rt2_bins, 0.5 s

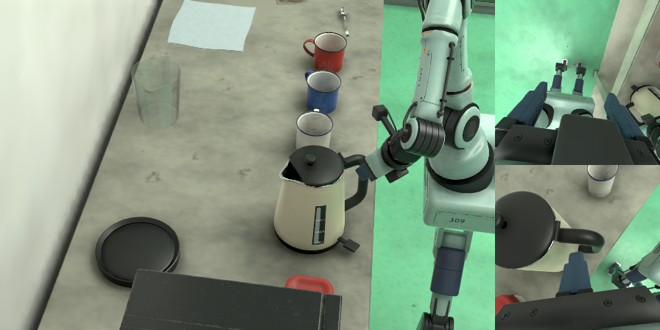R 117 -354 183, -37 -40 -84, -72 69 -1, 0. L 296 -30 369, 0 0 -100, 0 -100 0, 94. Camera 1352 -450 1407, -70 -9 -71, -14 99 2

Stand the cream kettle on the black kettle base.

0 126 138 110 75 156 85 151 128 128 128 128 128 128 0
